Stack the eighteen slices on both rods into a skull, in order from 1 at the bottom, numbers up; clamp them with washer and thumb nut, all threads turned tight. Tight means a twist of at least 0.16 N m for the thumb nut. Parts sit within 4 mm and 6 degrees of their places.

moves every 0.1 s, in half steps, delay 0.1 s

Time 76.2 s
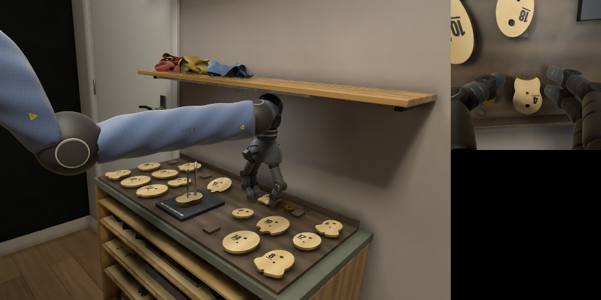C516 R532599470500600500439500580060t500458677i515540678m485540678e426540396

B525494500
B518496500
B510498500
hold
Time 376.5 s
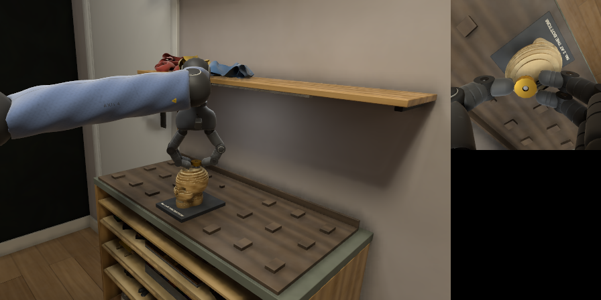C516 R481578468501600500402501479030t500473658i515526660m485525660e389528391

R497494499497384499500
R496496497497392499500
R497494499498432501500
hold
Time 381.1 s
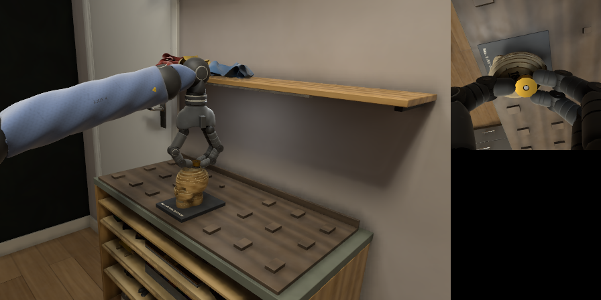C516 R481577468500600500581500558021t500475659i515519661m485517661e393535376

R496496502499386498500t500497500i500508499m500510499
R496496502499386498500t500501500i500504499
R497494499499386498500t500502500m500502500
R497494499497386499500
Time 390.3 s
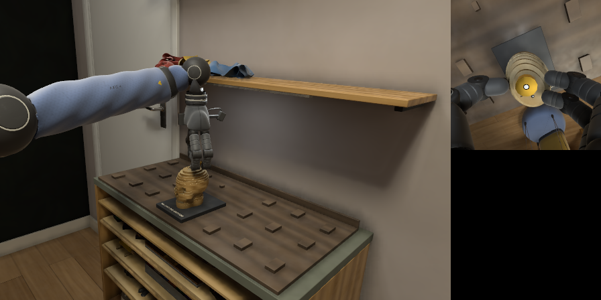C516 R481576468500600500530500404045t500466658i515533660m485533660e407526377

R482440486504500498500e502514472
R467446467506500495500e481544447
R445460449511500490500e461568423
R434468436514500487500e458570407
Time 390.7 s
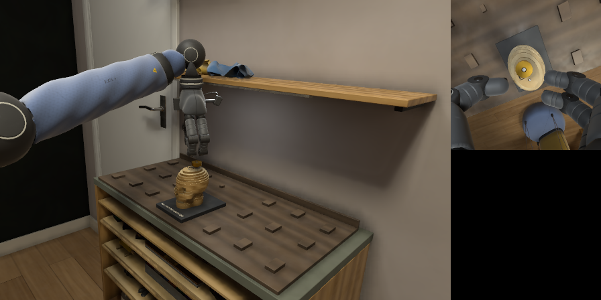C516 R478565465503600502530501404045t500466658i515533660m485533660e408530368

R431470433517500485500e465558404
R434474436517500485500
R442478443517500485500
R452482454515500486500
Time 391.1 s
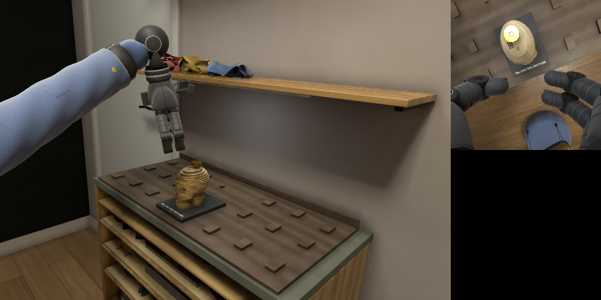C516 R465558452514598514530509405045t500466658i515533660m485533660e401543345

R460486463515500486500
R470490474514500487500
R481494483511500490500
R489494492
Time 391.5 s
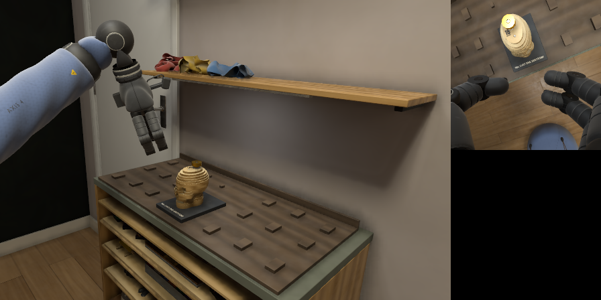C516 R457555444525594525532517407045t500466658i515533660m485533660e394549331

R496496495501500497500
R497498499
R497498499
hold
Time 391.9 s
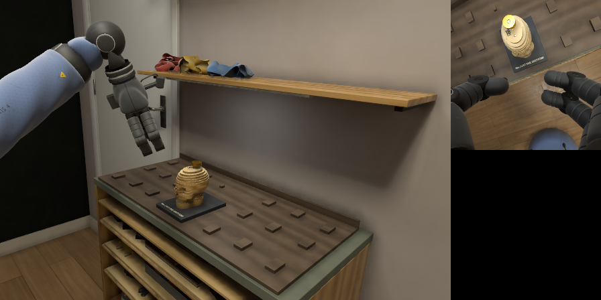C516 R456555443527592527533518407045t500466658i515533660m485533660e392551329

hold
hold
hold
hold
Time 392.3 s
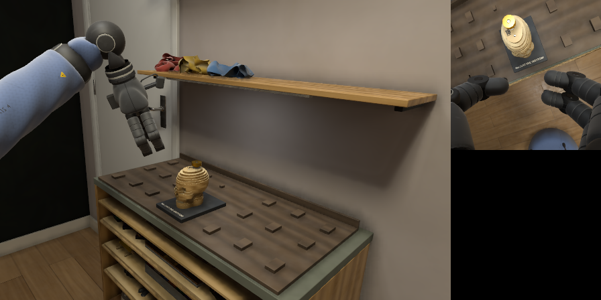C516 R456555443527592527532518407045t500466658i515533660m485533660e392551329

hold
hold
hold
hold
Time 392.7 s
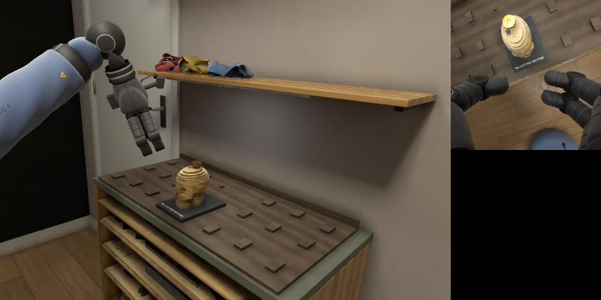C516 R456555443527592527532518407045t500466658i515533660m485533660e392551329

done
